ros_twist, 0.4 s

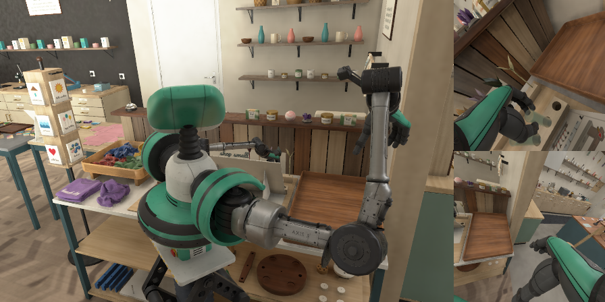R 362 -343 604, -1 26 -97, 100 0 -1, 96, tips 15 -12 123, 21 106 124, 4 106 125, -13 107 122, -28 104 102. L 661 399 127, 1 0 -100, -98 -21 -1, 21, tips 15 -26 124, 24 -63 126, 7 -61 125, -10 -40 67, -21 -40 59. Base. Camera -322 -779 924, 47 79 -40, 85 -53 -5

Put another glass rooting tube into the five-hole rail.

right_twist: {linear: {x: 0.000, y: 0.000, z: 0.000}, angular: {x: 0.00, y: 0.00, z: 0.00}}
right_gripper: {position: 0.096}
right_thumb: {thumb_x: 0.000, thumb_y: 0.000, thumb_z: 0.000}
right_index: {index_x: 0.000, index_y: 0.000, index_z: 0.000}
right_middle: {middle_x: 0.000, middle_y: 0.000, middle_z: 0.000}
right_ring: {ring_x: 0.000, ring_y: 0.000, ring_z: 0.000}
right_little: {little_x: 0.000, little_y: 0.000, little_z: 0.000}
left_twist: {linear: {x: 0.000, y: 0.000, z: 0.000}, angular: {x: 0.00, y: 0.00, z: 0.00}}
left_gripper: {position: 0.003}
left_thumb: {thumb_x: 0.005, thumb_y: -0.049, thumb_z: -0.011}
left_index: {index_x: -0.004, index_y: 0.028, index_z: -0.008}
left_middle: {middle_x: -0.003, middle_y: 0.010, middle_z: -0.010}
left_ring: {ring_x: 0.000, ring_y: 0.000, ring_z: -0.007}
left_little: {little_x: 0.002, little_y: 0.000, little_z: -0.006}
cmd_vel: {linear: {x: 0.000, y: 0.000}, angular: {z: 0.000}}
